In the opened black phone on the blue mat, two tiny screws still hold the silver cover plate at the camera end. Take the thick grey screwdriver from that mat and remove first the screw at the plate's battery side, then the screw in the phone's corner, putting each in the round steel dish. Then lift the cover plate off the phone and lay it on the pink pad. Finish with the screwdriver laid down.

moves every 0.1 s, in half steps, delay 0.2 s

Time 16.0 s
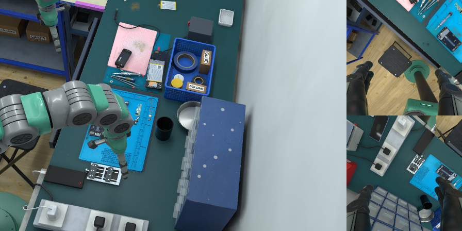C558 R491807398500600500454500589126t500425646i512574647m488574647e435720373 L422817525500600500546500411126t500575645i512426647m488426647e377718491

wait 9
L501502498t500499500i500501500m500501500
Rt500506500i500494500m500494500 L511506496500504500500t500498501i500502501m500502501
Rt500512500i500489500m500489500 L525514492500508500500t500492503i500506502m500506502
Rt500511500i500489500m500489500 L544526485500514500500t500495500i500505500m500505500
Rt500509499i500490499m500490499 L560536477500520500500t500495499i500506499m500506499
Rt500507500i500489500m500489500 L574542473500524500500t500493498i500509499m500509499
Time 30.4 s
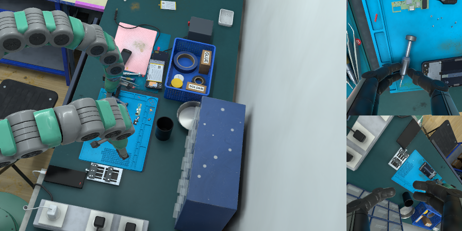C558 R489816412495597523445478580031t500475630i512524631m488524631e441726367 L481881502500600500466500406011t500514644i512486646m488487646e438767487

hold
hold
hold
hold
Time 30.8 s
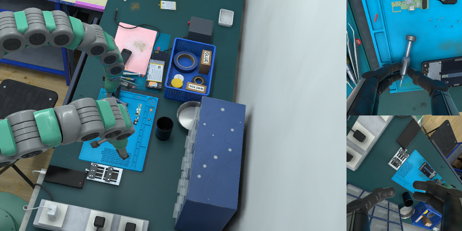C558 R489816412495597523445478580031t500475630i512524631m488524631e441726367 L481881502500600500466500406011t500514644i512486646m488487646e438767487

hold
hold
hold
hold
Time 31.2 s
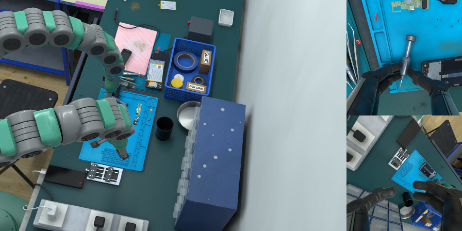C558 R489816412495597523445478580031t500475630i512524631m488524631e441726367 L481881502500600500466500406011t500514644i512486646m488487646e438767487

hold
hold
hold
hold
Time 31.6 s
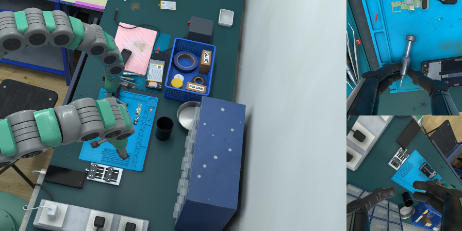C558 R489816412495597523445478580031t500475630i512524631m488524631e441726367 L481881502500600500466500406010t500514644i512486646m488487646e438767487

hold
hold
hold
hold
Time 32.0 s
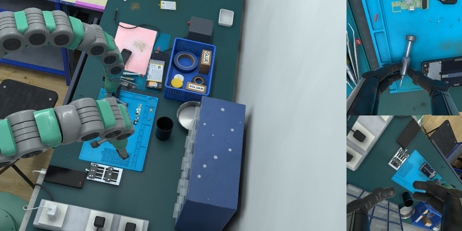C558 R489816412495597523445478580031t500475630i512524631m488524631e441726367 L481881502500600500466500406010t500514644i512486646m488487646e438767487

hold
hold
hold
hold
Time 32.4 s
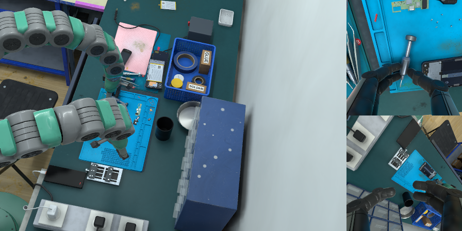C558 R489816412495597523445478580031t500475630i512524631m488524631e441726367 L481881502500600500466500406010t500514644i512486646m488487646e438767487

hold
hold
hold
hold
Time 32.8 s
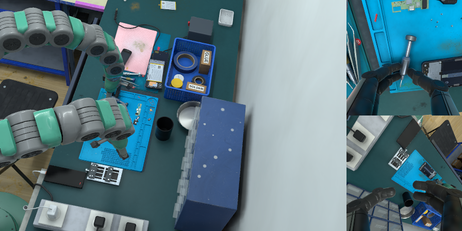C558 R489816412495597523445478580031t500475630i512524631m488524631e441726367 L481881502500600500466500406010t500514644i512486646m488487646e438767487

hold
hold
hold
hold
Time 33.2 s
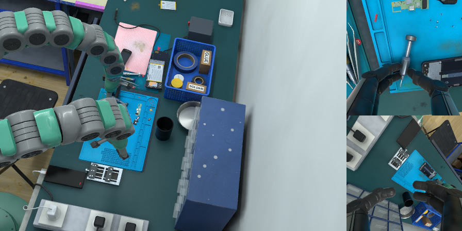C558 R489816412495597523445478580031t500475630i512524631m488524631e441726367 L481881502500600500466500406010t500514644i512486646m488487646e438767487

hold
hold
hold
hold
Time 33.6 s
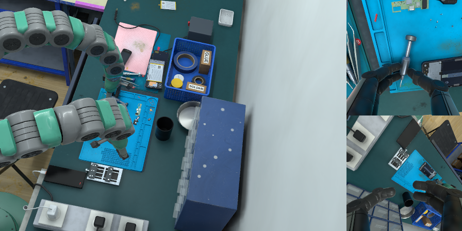C558 R489816412495597523445478580031t500475630i512524631m488524631e441726367 L481881502500600500466500406010t500514644i512486646m488487646e438767487

hold
hold
hold
hold
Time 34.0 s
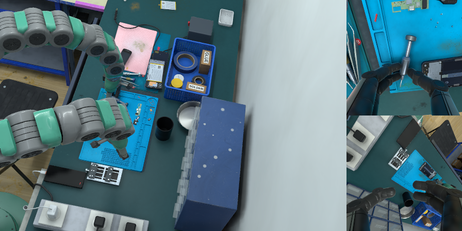C558 R489816412495597523445478580031t500475630i512524631m488524631e441726367 L481881502500600500466500406010t500514644i512486646m488487646e438767487

hold
hold
hold
hold
